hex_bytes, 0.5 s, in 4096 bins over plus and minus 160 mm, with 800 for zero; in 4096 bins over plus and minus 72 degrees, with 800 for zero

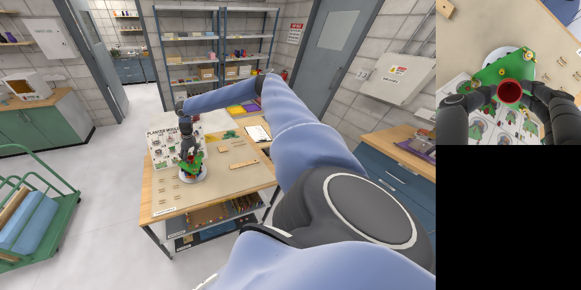R -186 713 698, -1 100 0, -60 -1 -80, 41, tips 0 -32 176, 15 31 178, -15 32 178. Base. Camera 1746, 0 65 76, 100 0 0

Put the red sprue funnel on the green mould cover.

7FA803882800800800D5480080080080080D80A800800800800800800
